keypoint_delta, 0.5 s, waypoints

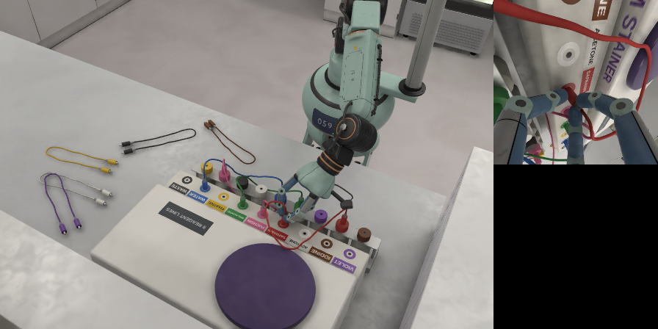R 103 881 726, -57 77 -30, -67 -64 -36, 11, tips 0 -20 147, 9 5 144, -10 5 144. Base. Camera 1027, 1 70 71, 100 -1 0

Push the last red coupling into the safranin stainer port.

R499493500493493497508508505t500500500i491495495m508495496 B500500500
